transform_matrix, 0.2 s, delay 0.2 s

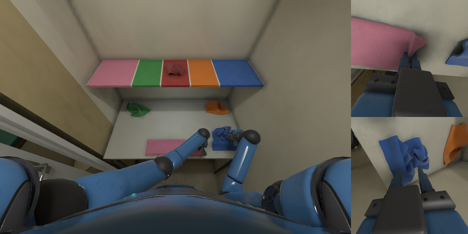R 451 -371 970, 42 0 -91, 91 0 42, 45. L 430 -170 840, 1 -1 -100, -6 -100 1, 11. Base. Head 0 54. Camera 102 0 1697, 58 0 -81, 0 -100 0
right matrix: 0.003 0.907 0.421 0.451 1.000 -0.003 -0.001 -0.371 0.000 0.421 -0.907 0.970; gripper: 0.045
left matrix: 0.998 -0.063 0.007 0.430 -0.063 -0.998 -0.012 -0.170 0.007 0.012 -1.000 0.840; gripper: 0.011
base: 0.000 0.000 0.000
head: 0.001 0.948

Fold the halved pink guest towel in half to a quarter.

right matrix: 0.003 0.907 0.420 0.451 1.000 -0.003 -0.001 -0.371 0.000 0.420 -0.908 0.970
left matrix: 0.998 -0.063 0.001 0.430 -0.063 -0.998 -0.031 -0.155 0.002 0.030 -1.000 0.871; gripper: 0.008
